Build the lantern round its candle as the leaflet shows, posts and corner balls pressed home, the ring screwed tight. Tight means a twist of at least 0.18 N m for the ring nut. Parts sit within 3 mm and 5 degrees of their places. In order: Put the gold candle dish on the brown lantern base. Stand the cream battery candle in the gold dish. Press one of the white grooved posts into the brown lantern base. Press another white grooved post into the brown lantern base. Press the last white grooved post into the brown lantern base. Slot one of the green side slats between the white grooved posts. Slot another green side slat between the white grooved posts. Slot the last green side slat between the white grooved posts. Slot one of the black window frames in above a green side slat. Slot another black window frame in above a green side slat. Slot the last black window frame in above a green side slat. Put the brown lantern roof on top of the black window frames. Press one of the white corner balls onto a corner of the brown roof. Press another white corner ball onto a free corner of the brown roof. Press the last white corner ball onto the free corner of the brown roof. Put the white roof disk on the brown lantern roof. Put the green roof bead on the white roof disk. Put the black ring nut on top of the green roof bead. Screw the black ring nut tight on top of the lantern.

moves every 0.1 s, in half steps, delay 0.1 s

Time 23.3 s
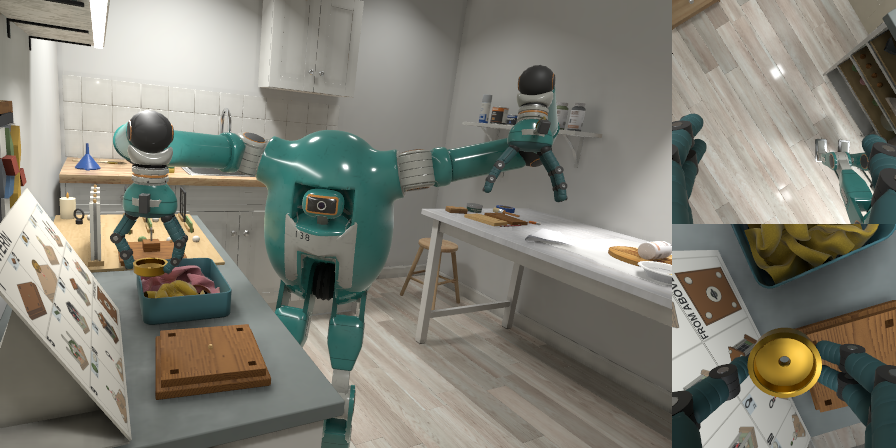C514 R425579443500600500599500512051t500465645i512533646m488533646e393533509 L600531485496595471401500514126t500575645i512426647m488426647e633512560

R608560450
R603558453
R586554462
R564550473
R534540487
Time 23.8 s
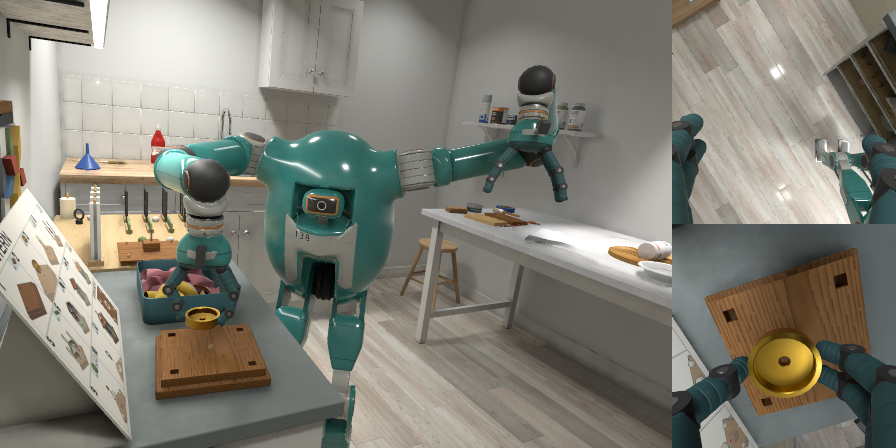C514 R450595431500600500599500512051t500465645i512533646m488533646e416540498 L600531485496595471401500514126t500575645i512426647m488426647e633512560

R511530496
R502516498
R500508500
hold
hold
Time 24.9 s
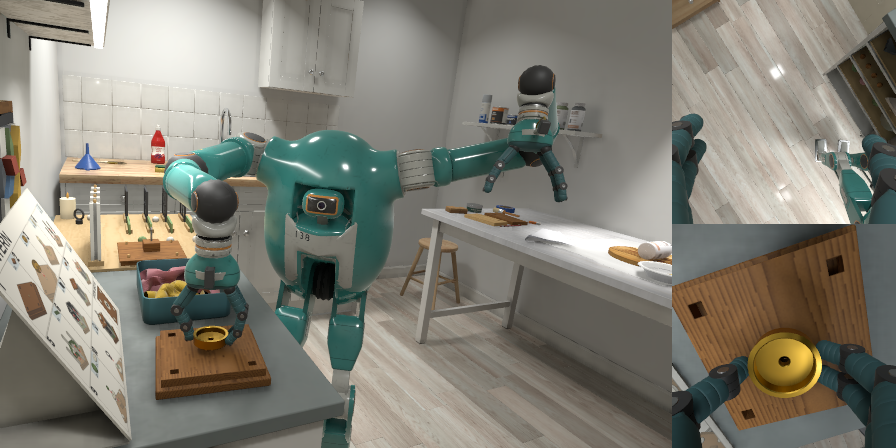C514 R452601430501600501599499512051t500465645i512533646m488533646e419542497 L600531485496595471401500514126t500575645i512426647m488426647e633512560

R500508500
R500510500
R500510500
R500508500
R500508500
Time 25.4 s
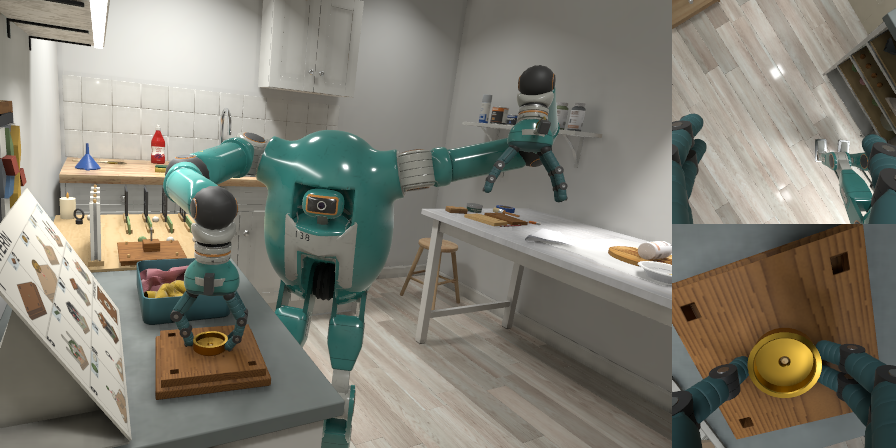C514 R452603430501600500599499512051t500465645i512533646m488533646e419543497 L600531485496595470401500514126t500575645i512426647m488426647e633512560

R500508500
R500500500
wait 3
R500500500
hold
Rt500510499i500492499m500492499
Rt500503500i500498500m500498500
R500498500t500499500i500501500m500501500
R500498500t500498500i500502500m500502500
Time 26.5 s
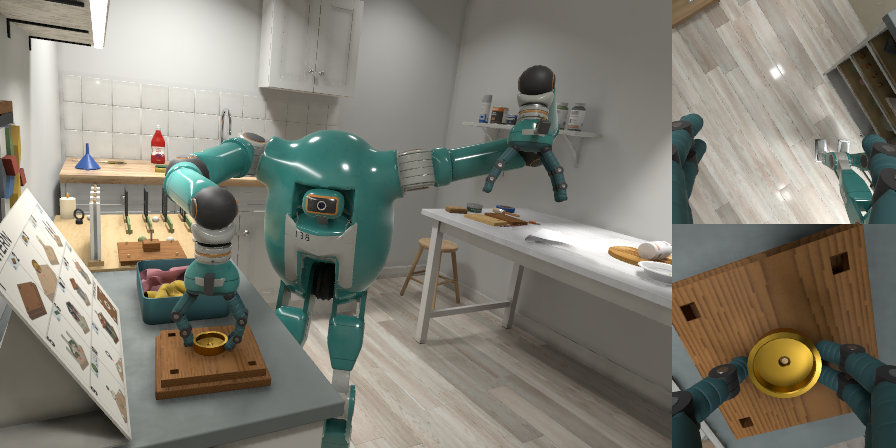C514 R452603430500600500599500512054t500463646i512535647m488535647e419543497 L600531485496595471401500514126t500575645i512426647m488426647e633512560

R500494500t500497500i500503500m500503500
R500486500t500496500i500505500m500505500
R498476502t500491500i500509500m500510500
R489464508i500508500m500508500
R475456519500502500500t500495500
R451460539
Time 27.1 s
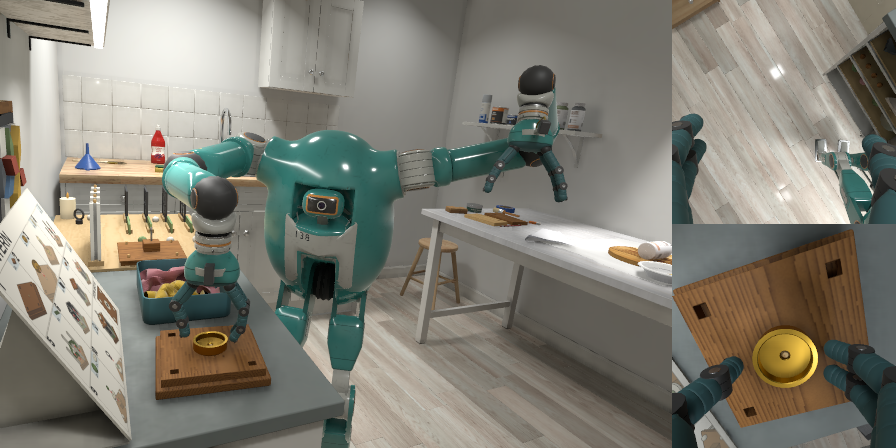C514 R450596432500600500599500512072t500455646i512543647m488543647e414540498 L600531485496595471401500514126t500575645i512426647m488426647e633512560

R430468557m500501500
R416472568
R412472569500502500500
R410474571
R410476571502502500500
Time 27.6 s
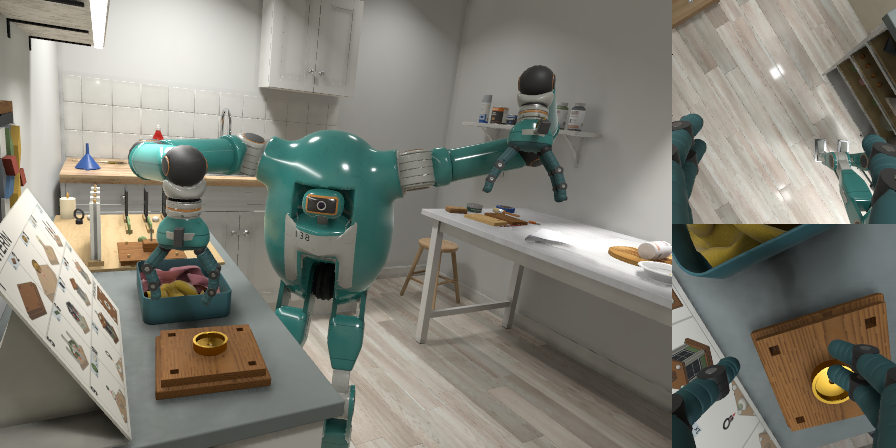C514 R430587448500600499599500511073t500454646i512544647m488544647e387536513 L600531485495595471401500514126t500575645i512426647m488426647e633512560

R410476571
R410476571502502500500
R410476571
R410474571
R410474571502502500500
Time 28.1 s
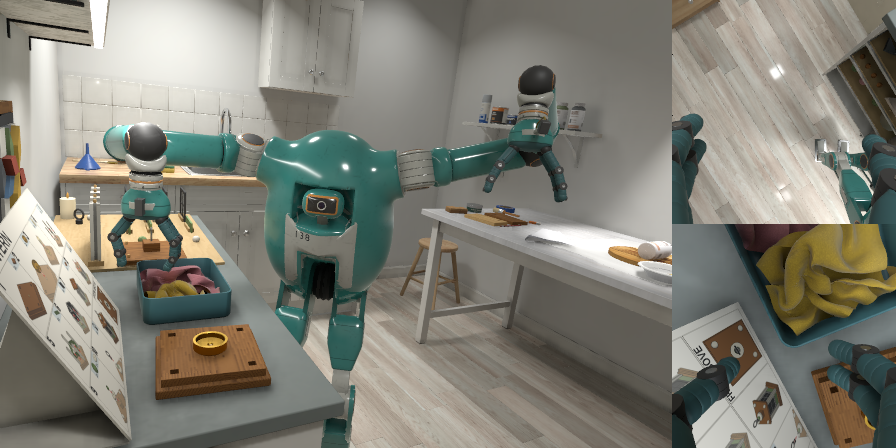C514 R405581468500600500600500509073t500454646i512544647m488545647e368530536 L600531485495595470401500514126t500575645i512426647m488426647e633512560

R412476571
R412476569
R410474571500502500500
R410474571
R411474573
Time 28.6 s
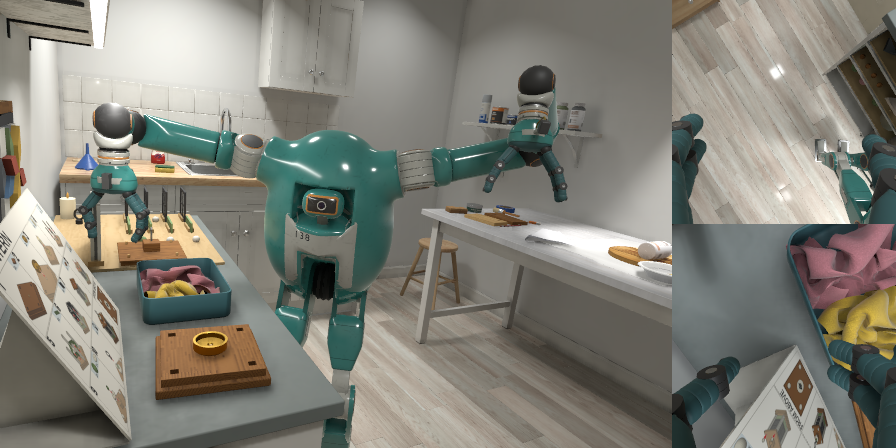C514 R381574487501600499600499508073t500454646i512544647m488545647e360520562 L600531485495595471401500514126t500575645i512426647m488426647e633512560

R412474571502502500500
R412474569
R412474569
R412474569500502502500
R416476568
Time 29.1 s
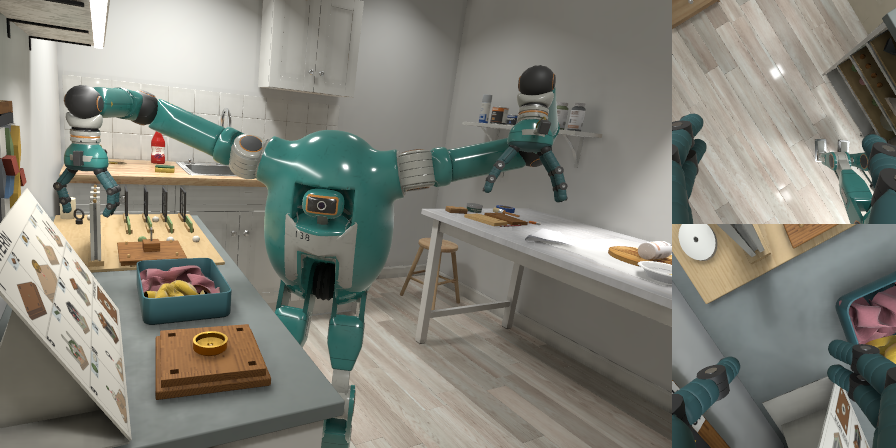C514 R357566507501600500600499507073t500454646i512544647m488545647e363508583 L600531485496595470401500514126t500575645i512426647m488426647e633512560

R421476565e515476546
R432482557500502500500
R448486543
R465492528
R480496514
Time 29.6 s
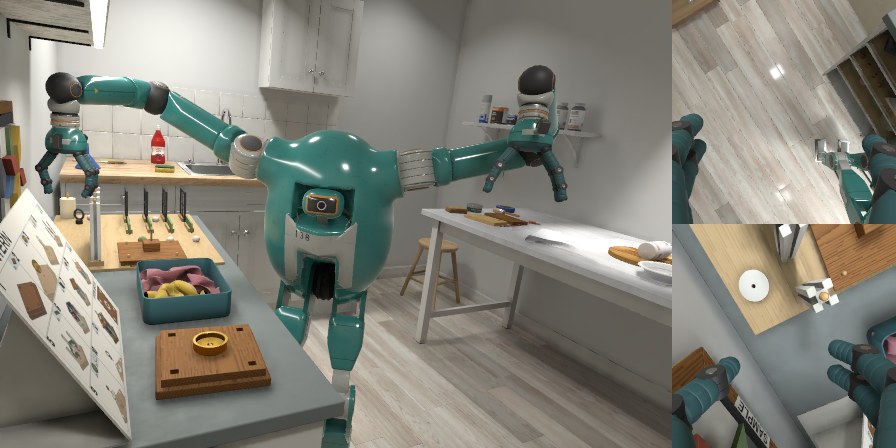C514 R338561522501600499600499505073t500454646i512544647m488545647e366503591 L600531485496595470401500514126t500575645i512426647m488426647e633512560

R491500506
hold
hold
hold
R500500500 B498498498
B492493492
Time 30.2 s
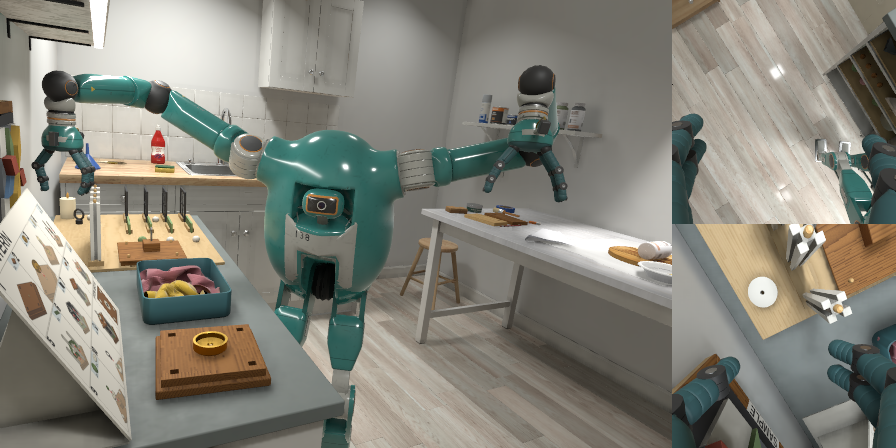C514 R337561523500600500600500505073t500454646i512544647m488545647e366503592 L600531485496595471401500514126t500575645i512426647m488426647e633512560

B484486483
B476479475
B469474469
B465471465
B463469462
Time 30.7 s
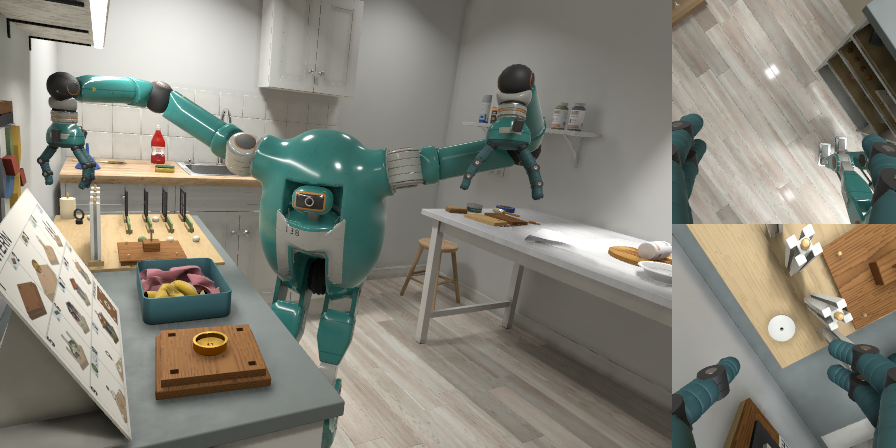C514 R324561550500600500600500497073t500454646i512544647m488545647e359503620 L583531490493595471403500522126t500575645i512426647m488426647e621512563

B462468460
B463469462
B466472465
B471476470
B477481476
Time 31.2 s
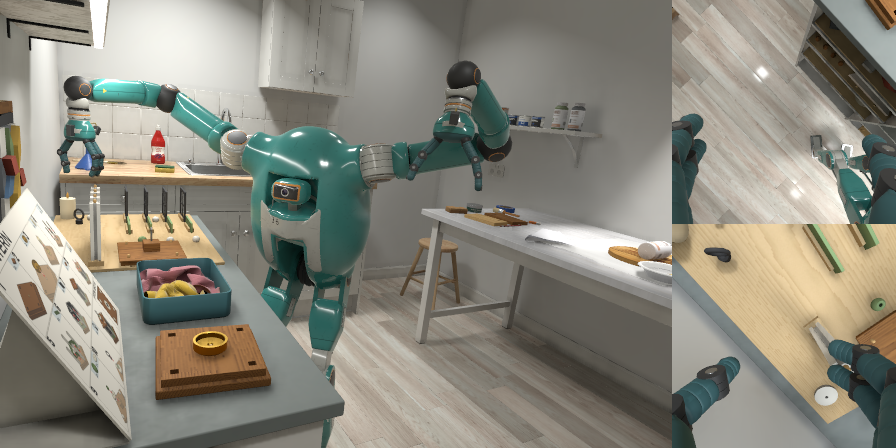C514 R308561598500600499598500483073t500454646i512544647m488545647e353503661 L556531502489595472407500536126t500575645i512426647m488426647e604512568

B485487484
B493494492
hold
hold
hold
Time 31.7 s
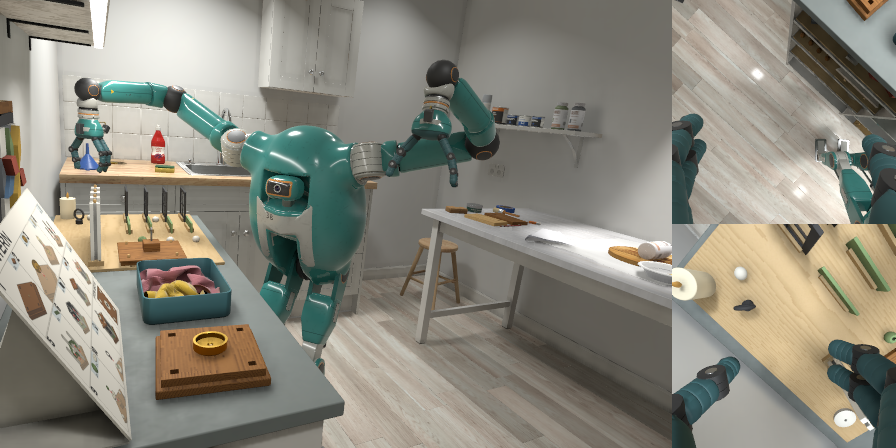C514 R305561612500600499598500479073t500454646i512544647m488545647e352503670 L549531505488595473408500540126t500575645i512426647m488426647e601512569

hold
hold
hold
hold
hold
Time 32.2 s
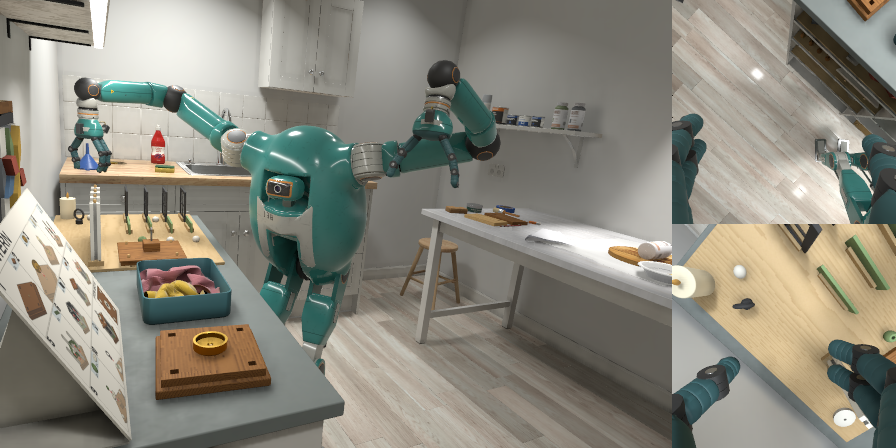C514 R306561611500600500598500479073t500454646i512544647m488545647e352503670 L549531505488595473408500540126t500575645i512426647m488426647e601512569

hold
R493504506
R484510511
R470518524
R454526536
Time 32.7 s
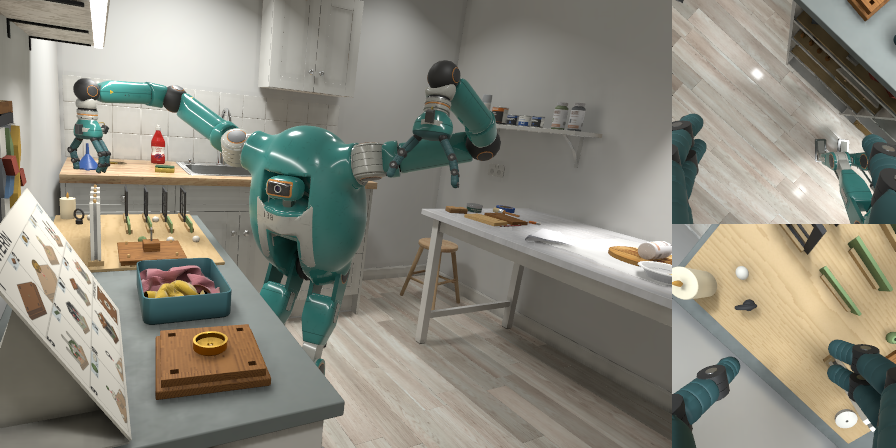C514 R303563613500600500598500479073t500454646i512544647m488545647e352503669 L549531505488595473408500540126t500575645i512426647m488426647e601512569

R440534547
R430542555
R426544558500502500500
R428544555
R431544555
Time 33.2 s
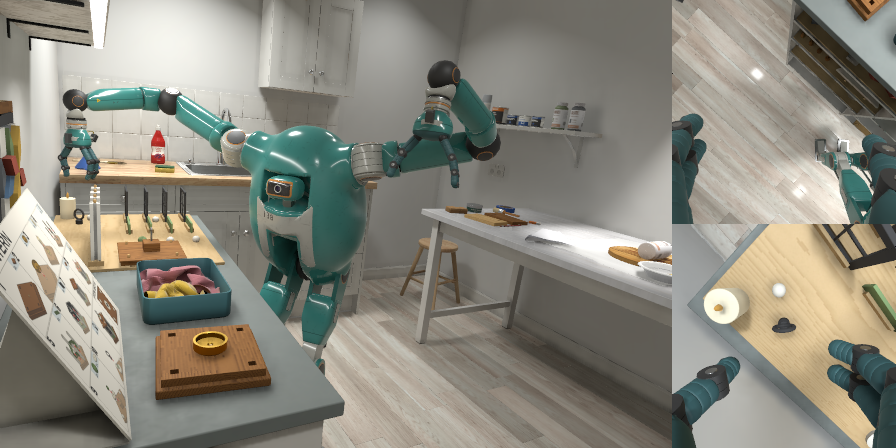C514 R286573627501600499597499478073t500454646i512544647m488545647e348508665 L549531505488595473408500540126t500575645i512426647m488426647e601512569

R437540552
R449534541
R463530528
R478524515
R491516506
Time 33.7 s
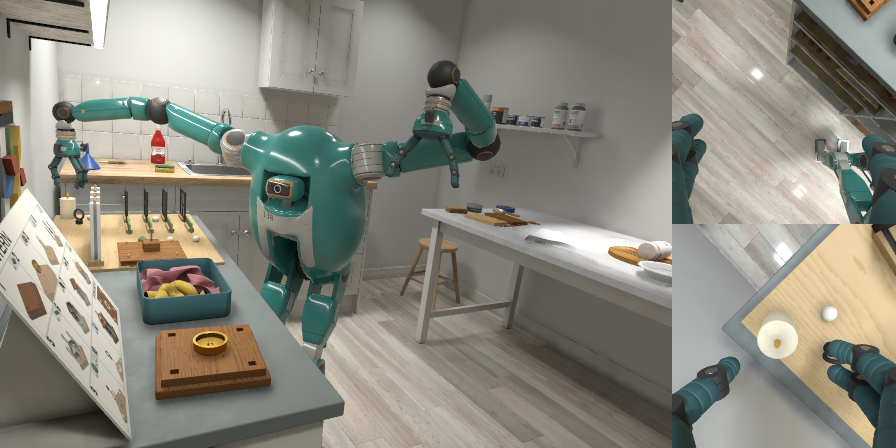C514 R272583638501600499597499478073t500454646i512544647m488545647e343516658 L549531505488595473408500540126t500575645i512426647m488426647e601512569

R498508502
hold
hold
hold
R500508498500502502500t500501500i500499500m500499500
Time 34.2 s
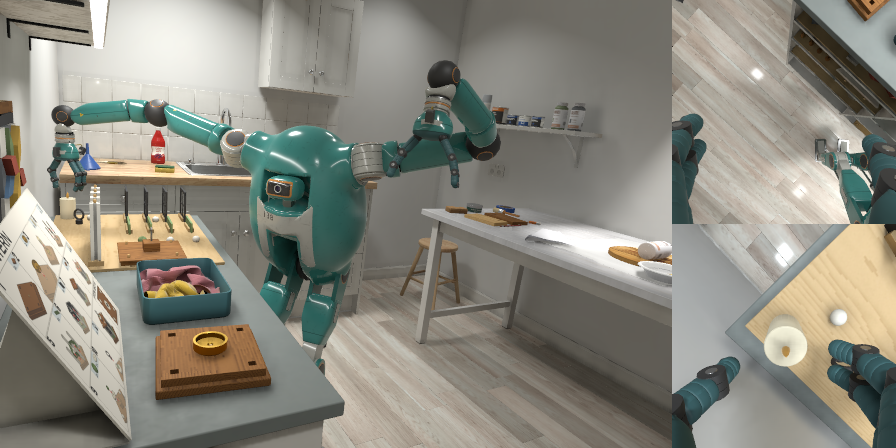C514 R271584639501600500597499478073t500454646i512544647m488545647e343516658 L549531505488595473408500540126t500575645i512426647m488426647e601512569

R500518498t500505500i500496500m500496500
R500530498t500503500i500497500m500497500
R500540498t500503500i500497500m500497500
R500546500t500508499i500493500m500493500
R500544500t500502500i500498500m500498500
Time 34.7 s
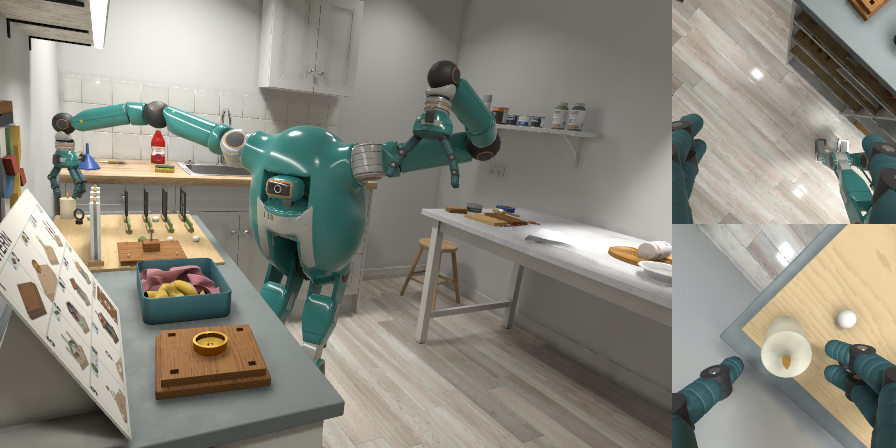C514 R271594638500600500597500477061t500461645i512539647m488539647e342519657 L549531505488595473408500540126t500575645i512426647m488426647e601512569

R500532500t500507499i500494499m500494499
R502522500t500497500i500502500m500502500
R502512500
hold
hold
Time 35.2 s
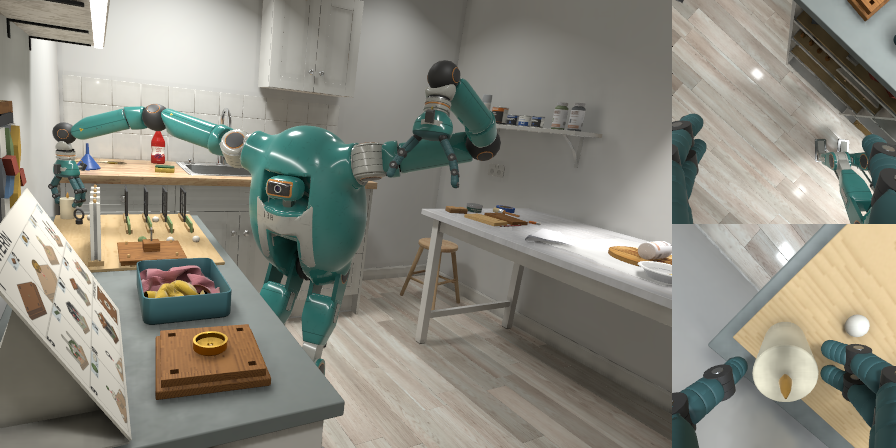C514 R271599638500600500597500477064t500459645i512540647m488540647e341520657 L549531505488595473408500540126t500575645i512426647m488426647e601512569

hold
Rt500504500i500496500m500496500
Rt500505500i500495500m500495500
Rt500505500i500495500m500495500
Rt500505500i500495500m500495500
Rt500505500i500495500m500495500
Rt500505500i500495500m500495500
Rt500505500i500495500m500495500
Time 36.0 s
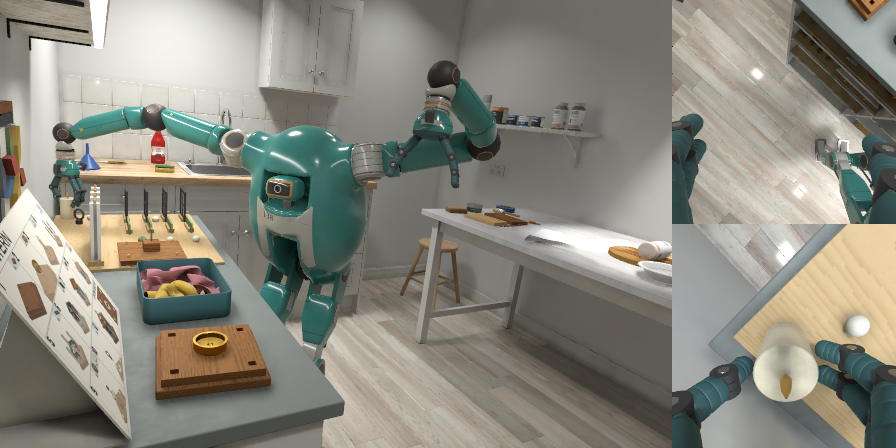C514 R271599638500600500597500477048t500467645i512532647m488532647e341520657 L549531505488595473408500540126t500575645i512426647m488426647e601512569

Rt500505500i500495500m500495500
Rt500505500i500495500m500495500
Rt500502499i500498499m500498499
Rt500508498i500493498m500493498
Rt500515496i500489497m500489497
Rt500517495i500488497m500488497
Rt500517495i500487497m500487497
R500498500
R500490500
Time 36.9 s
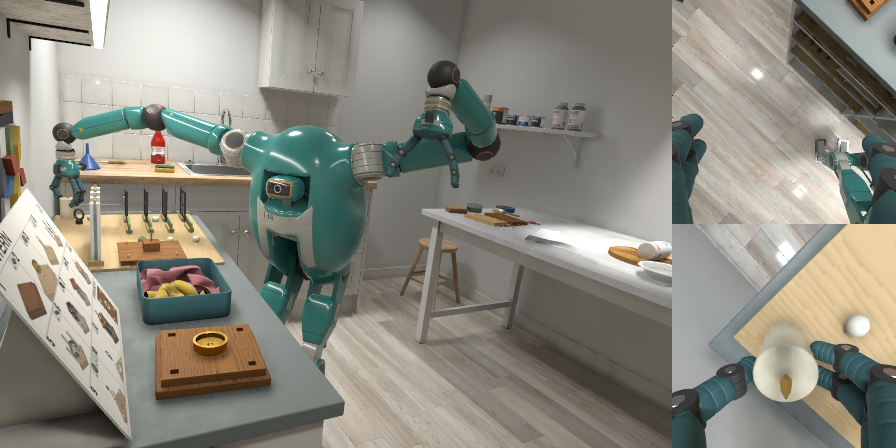C514 R271599638500600500597500477040t500471645i512529646m488528646e341520657 L549531505488595473408500540126t500575645i512426647m488426647e601512569

R500476500
R507456496
R520438488500498500500
R542430475500496500500
R566434462500496500500
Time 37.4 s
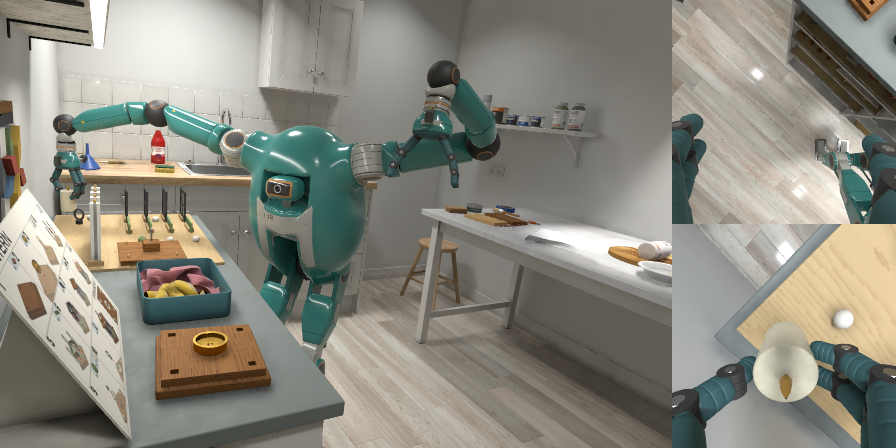C514 R274588636499600500597501478040t500471645i512528646m488528646e345513661 L549531505488595473408500540126t500575645i512426647m488426647e601512569

R584448452500496500500e538452545
R595464446500494498500e535462540
R600476439500494498500e529470531
R600478437500494498500e523476522
R599480433500492498500e515484513
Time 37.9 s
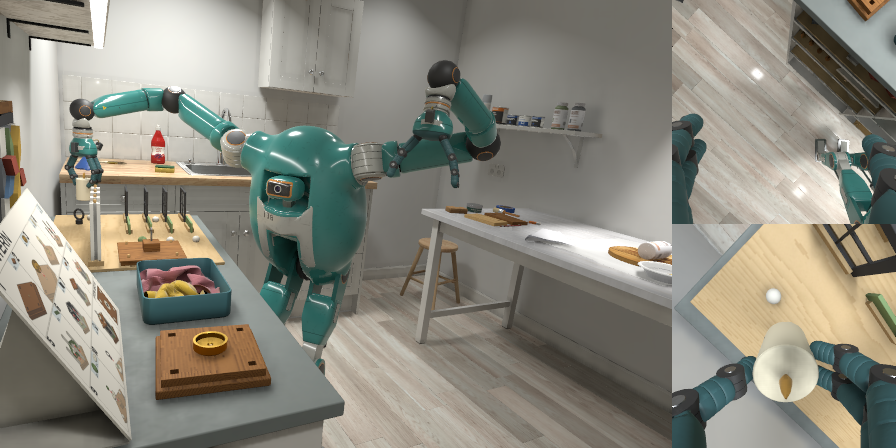C514 R299576622499600500598501483040t500471645i512528646m488528646e354502671 L549531505488595473408500540126t500575645i512426647m488426647e601512569

R596480432500494498500e509490504
R594480430500494498500e502498498
R594480430500494498500e492506489
R592478428500494498500
R589480425500492498500
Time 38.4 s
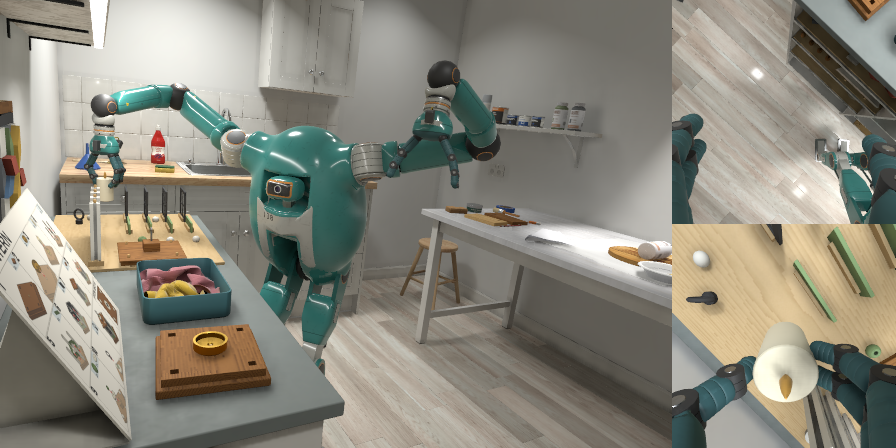C514 R325571603499600500599501489040t500471645i512528646m488528646e354502670 L549531505488595473408500540126t500575645i512426647m488426647e601512569

R588484423500492498500
R588488421500494498500
R586498419500494498500
R583506416500494498500
R581510416500494498500
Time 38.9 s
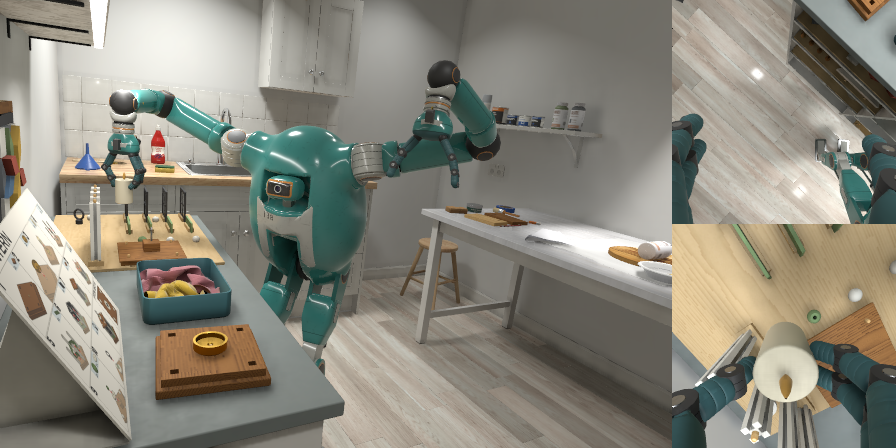C514 R349568581499600500600501495040t500471645i512528646m488528646e342514653 L549531505488595473408500540126t500575645i512426647m488426647e601512569

R580512412500494498500e469558388
R578514411500492500500
R574516412500492500500
R570524414500494500500
R564530422498496500500
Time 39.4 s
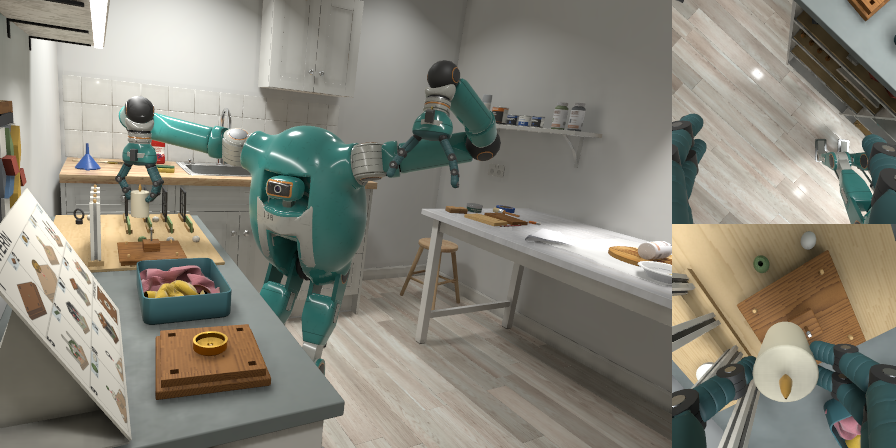C514 R370572557500600501600500502040t500471645i512528646m488528646e338528620 L549531505488595473408500540126t500575645i512426647m488426647e601512569

R550536437498496500500
R537536452500496498500
R523528471
R513516483
R505508493
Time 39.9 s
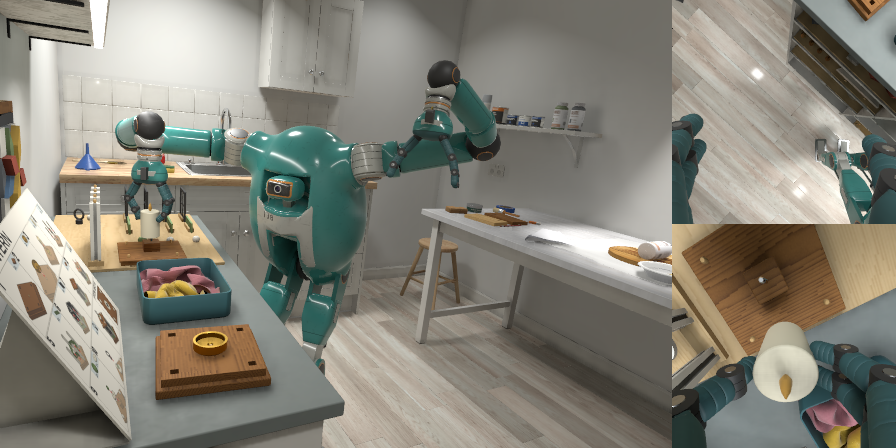C514 R380580544500600501600500504040t500471645i512528646m488528646e342535606 L549531505488595473408500540126t500575645i512426647m488426647e601512569

hold
hold
hold
B501501500
B503504500
B507508500
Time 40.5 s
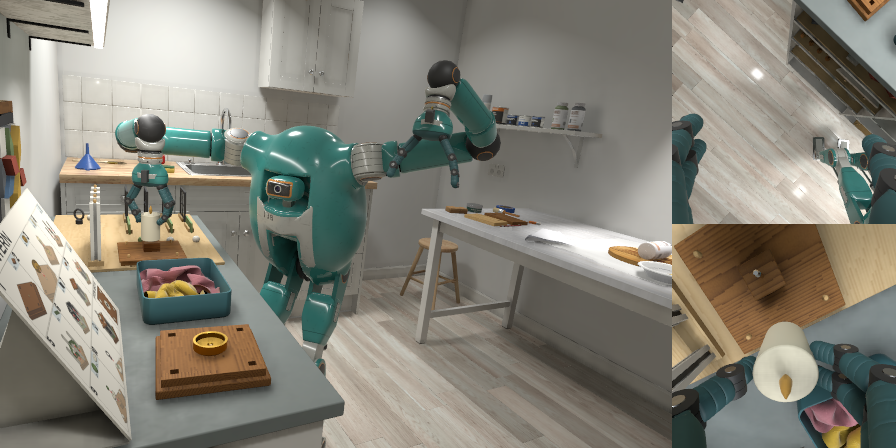C514 R381581543500600500600500504040t500471645i512528646m488528646e343535605 L549531505488595473408500540126t500575645i512426647m488426647e601512568

B510512500
B514516500
B517520500
B520523500
B523526500
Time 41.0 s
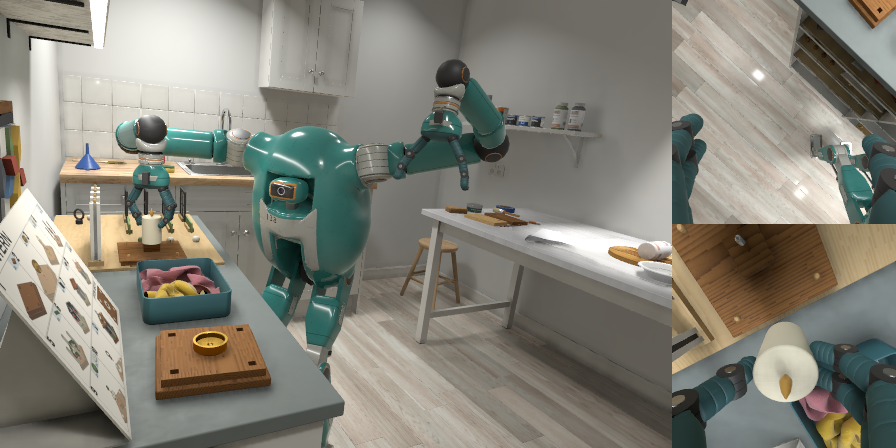C514 R386581533500600500600500505040t500471645i512528646m488528646e348535594 L554531495488595473408500540126t500575645i512426647m488426647e607512557

B525529500
B527532500
B529534501
B530536501
B531537500
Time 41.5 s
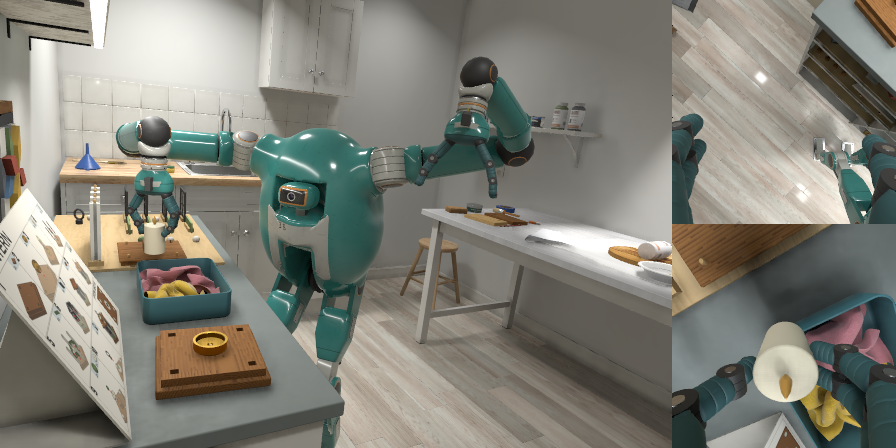C514 R396581513500600500600500505040t500471645i512528646m488528646e358535573 L565531475488595473408500539126t500575645i512426647m488426647e617512537

B532538500
B533538500
B533537500
B532537500
B531536500
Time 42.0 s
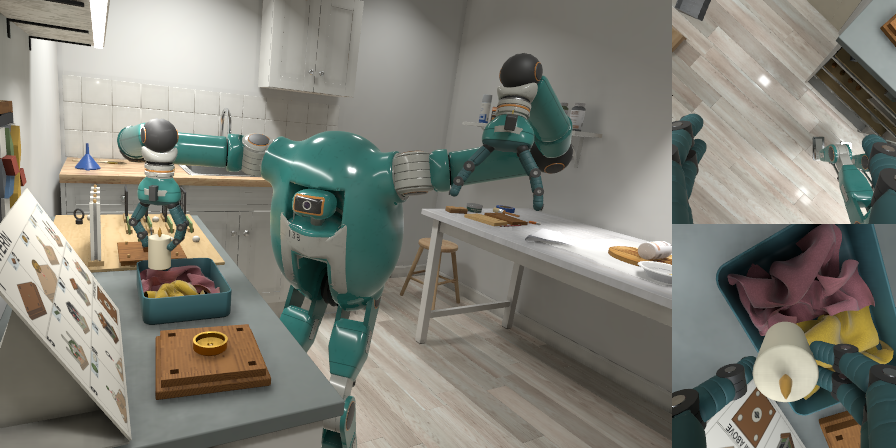C514 R408581488500600500600500505040t500471645i512528646m488528646e370535548 L577531451488595473408500539126t500575645i512426647m488426647e629512512

B529535500
B528533500
B526531500
B524528500
B522525501
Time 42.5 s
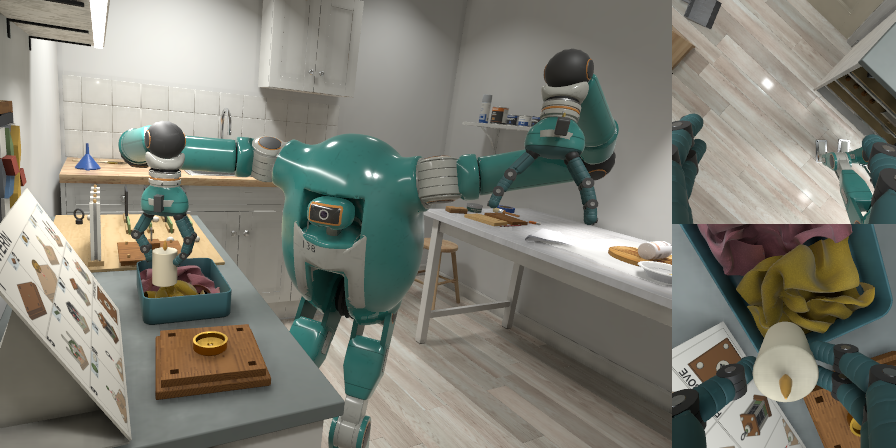C514 R419581467500600500600500505040t500471645i512528646m488528646e381535528 L587531429488595473408500539126t500575645i512426647m488426647e640512491

B519522501
B515518500
B512514500
B509510500
B505506500
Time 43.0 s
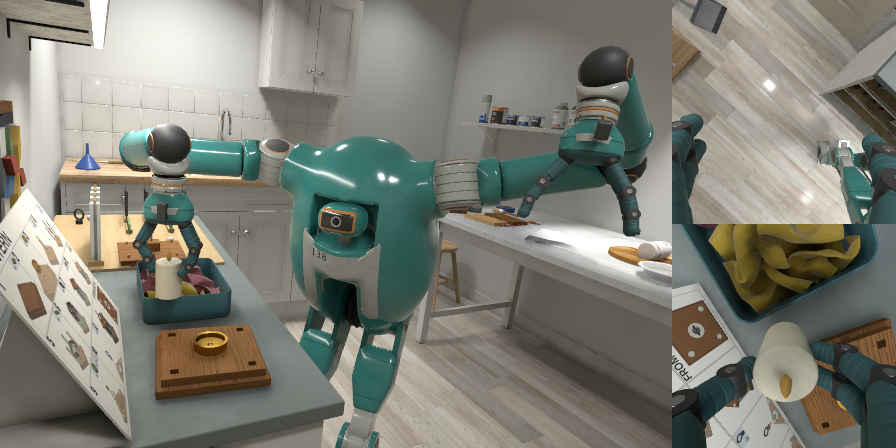C514 R425581454500600500600500505040t500471645i512528646m488528646e386535517 L594531417488595473408500539126t500575645i512426647m488426647e645512481

hold
hold
hold
hold
hold
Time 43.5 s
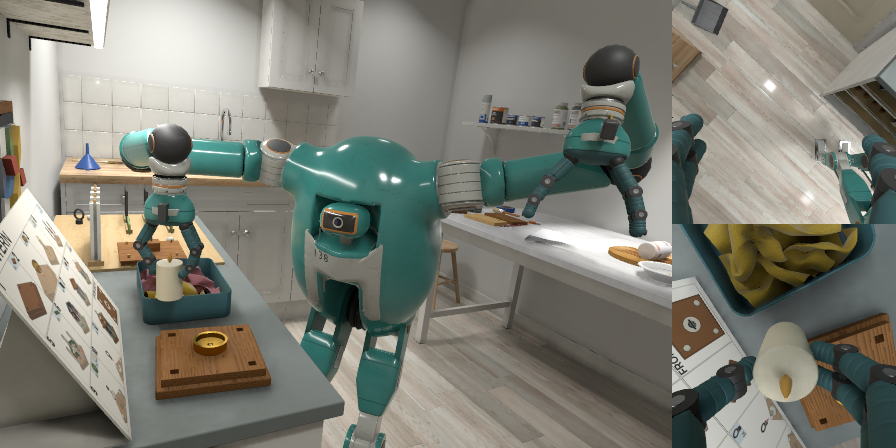C514 R425581454500600500600500505040t500471645i512528646m488528646e386535516 L594531417488595473408500539126t500575645i512426647m488426647e645512480

R507500493
R518500486
R533504473500498500500
R549506458500496500500
R562506445500494500500
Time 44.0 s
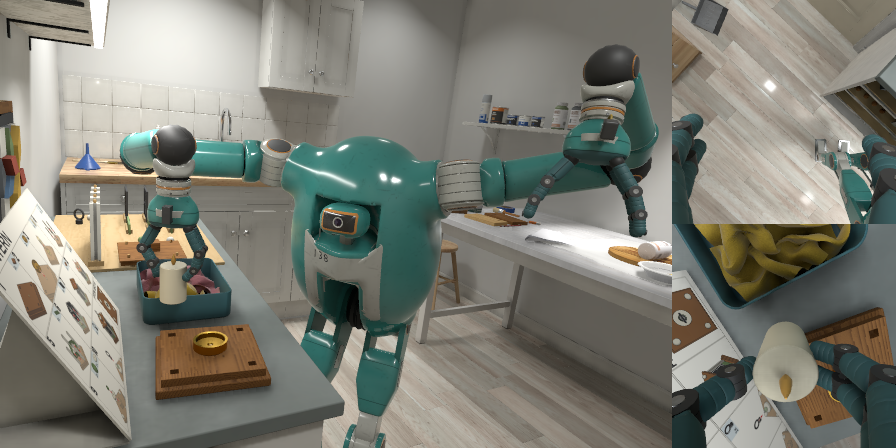C514 R430582449500600500600499506040t500471645i512528646m488528646e390537508 L594531416488595473408500539126t500575645i512426647m488426647e645512480

R573506436500494502500
R573506436498494502500
R566508444498496500500
R552512457498496498500
R534516469
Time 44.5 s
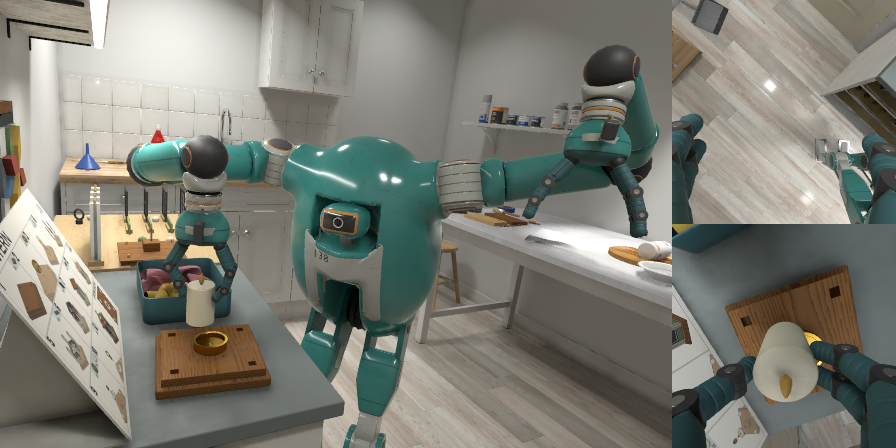C514 R448584433500600500599500511040t500471645i512528646m488528646e404539489 L594531416488595473408500539126t500575645i512426647m488426647e645512480

R517516482
R507514494
R502508500
hold
R500500500
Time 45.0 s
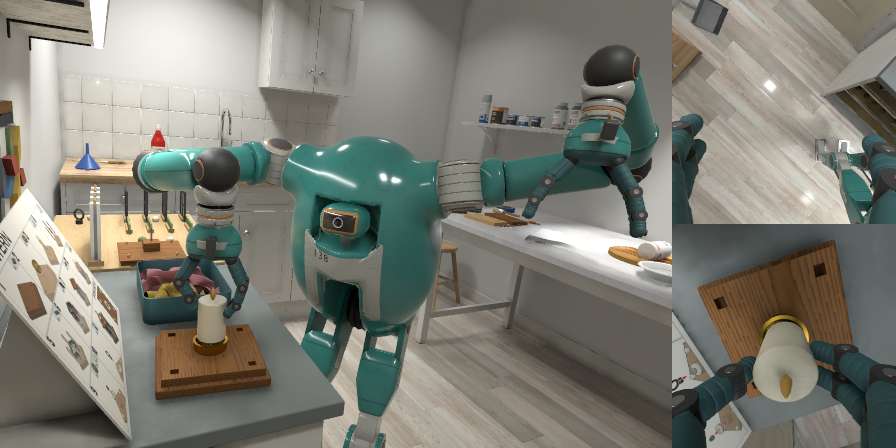C514 R452587430500600500599500511040t500471645i512528646m488528646e406541487 L594531416488595473408500539126t500575645i512426647m488426647e645512480

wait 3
R498502500
R496504501502500502500
R496506501
R500508502
R500510502
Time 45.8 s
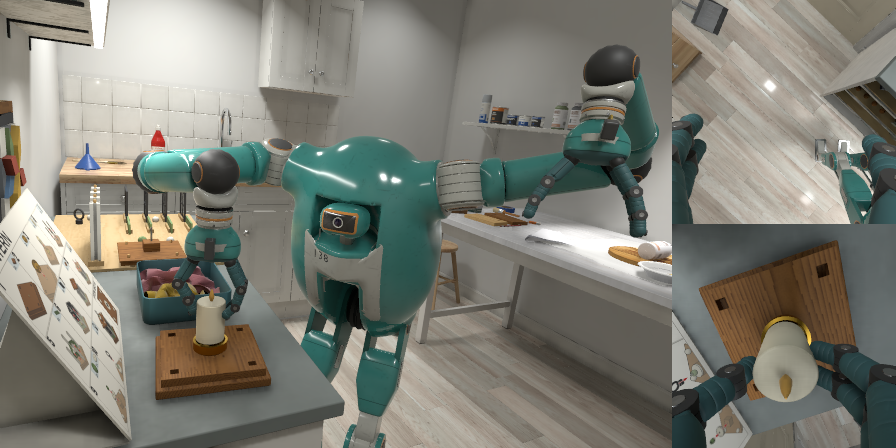C514 R451588430499600501599501512040t500471645i512528646m488528646e406541487 L594531416488595473408500539126t500575645i512426647m488426647e645512480

R500510500
R500510500
R500510500
R500510500
R500510500
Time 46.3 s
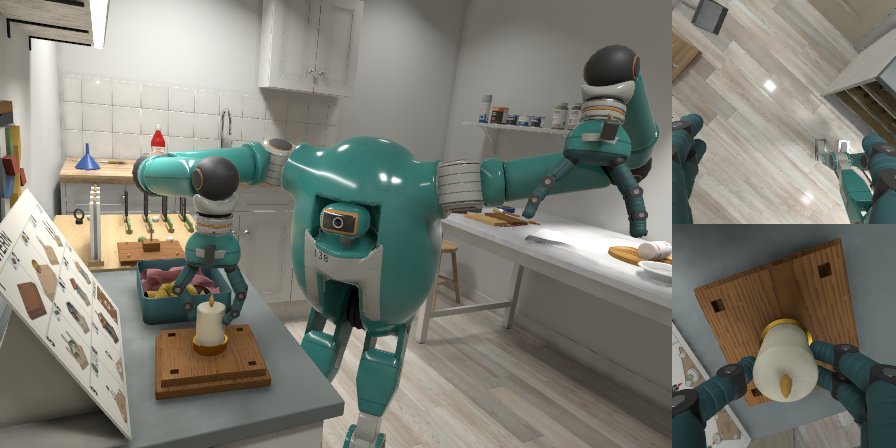C514 R451591430499600501599500512040t500471645i512528646m488528646e406543488 L594531416488595473408500539126t500575645i512426647m488426647e645512480

R500500500
hold
R500500500
hold
hold
hold
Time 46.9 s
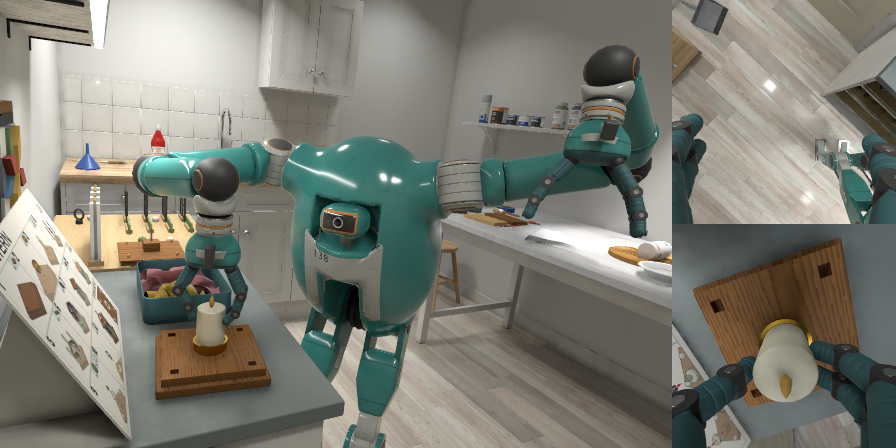C514 R451591430499600501599500512040t500471645i512529646m488528646e406543488 L594531416488595473408500539126t500575645i512426647m488426647e645512480

R500498500t500513496i500490498m500490498
Rt500505499i500496500m500496500
R500496500t500499500i500501500m500501500
R500494500t500498500i500502500m500502500
R500488500t500497500i500503500m500503500
R500478500t500496500i500504500m500504500
R496458503t500490500i500509500m500509500
R491440508e491448506
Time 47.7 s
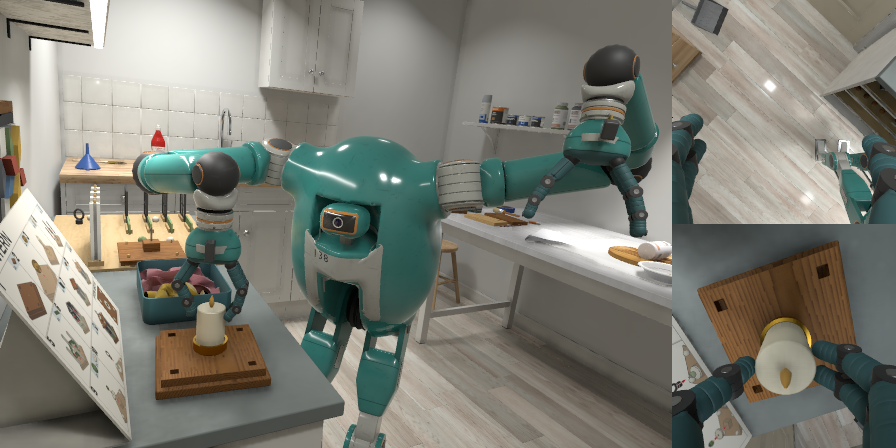C514 R451587430499600501599501512048t500467645i512533647m488532647e406540488 L594531416488595473408500539126t500575645i512426647m488426647e645512480

R476434523500496500500e476442523
R458442543500494500500e462446544
R439462563500494500500e447456570
R425478574500494500500e440470586
R420486579502492498500
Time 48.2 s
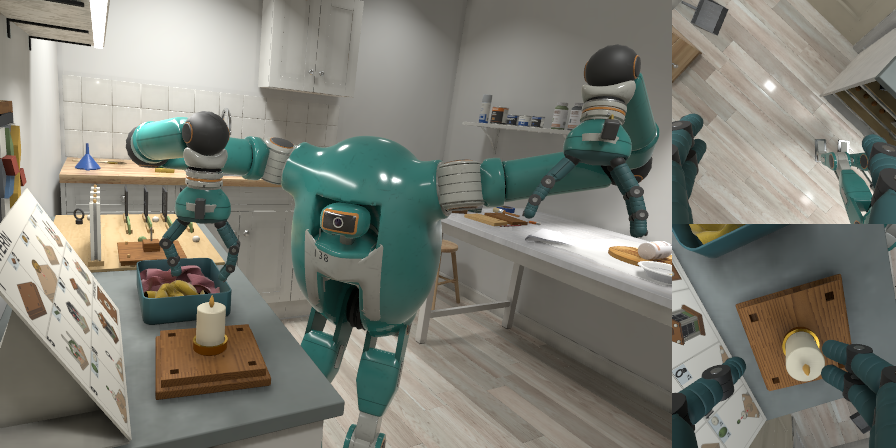C514 R440573441499600500599501516063t500459645i512539647m488539647e394526502 L594531416488595473408500539126t500575645i512426647m488426647e645512480

R422486579502492500500
R422484579502492500500
R420488579502492500500
R418490580502492500500
R420490577500492500500
